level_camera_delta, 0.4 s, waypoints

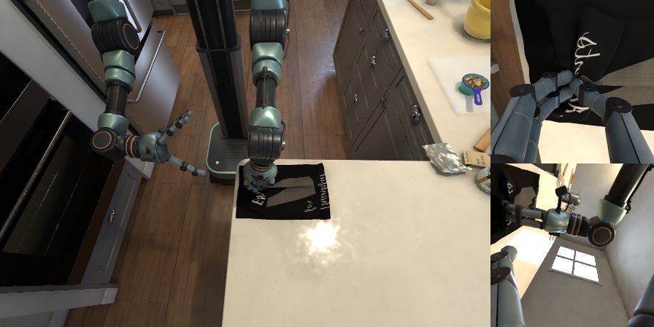R -165 474 295, 99 8 -10, 11 -94 33, 126, tips 0 -78 144, 12 104 128, -12 103 128. L -16 641 261, -10 99 -3, 99 10 -7, 0, tips 0 5 146, 12 -7 147, -12 -6 148. Camera 1586, -8 88 47, 100 9 0

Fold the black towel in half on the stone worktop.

R500500500t500500501i500500500m500500500 L498503500499500490500t500486493i500511495m500513494
